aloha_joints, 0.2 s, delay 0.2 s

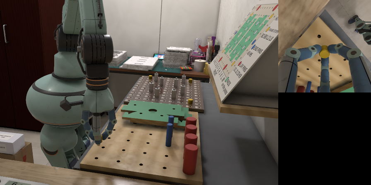R joints 58 37 99 5 42 -166, 275 -446 955, 0 0 -100, -26 97 0, 15, tips 0 -16 145, 13 8 145, -13 8 145. Torso joints 320. Base. Camera 500 -1054 1311, -17 93 -32, 98 19 3
[1.011, 0.641, 1.722, 0.086, 0.739, -2.906, 0.10, 0.000, -0.016, 0.145, 0.013, 0.008, 0.145, -0.013, 0.008, 0.145, 0.320, 0.000, 0.000, 0.000]

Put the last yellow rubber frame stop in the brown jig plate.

[0.895, 0.461, 1.999, 0.089, 0.638, -2.800, 0.14, 0.000, 0.011, 0.128, -0.019, -0.011, 0.118, 0.019, -0.011, 0.118, 0.320, 0.000, 0.000, 0.000]
